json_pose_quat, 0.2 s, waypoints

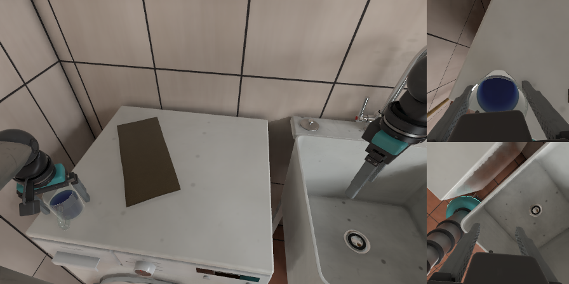R 348 -42 181, 0 0 -100, 68 -73 -1, 59. L 292 620 34, 12 9 -99, 52 -85 -1, 80. Camera 30 215 553, 72 10 -69, 14 -99 1
{"right": {"position": [0.348, -0.042, 0.181], "rotation": [0.003, -0.930, -0.368, 0.001], "gripper": 0.059}, "left": {"position": [0.292, 0.620, 0.034], "rotation": [0.027, -0.960, -0.271, -0.070], "gripper": 0.080}}

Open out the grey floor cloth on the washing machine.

{"left": {"position": [0.290, 0.618, 0.053]}}
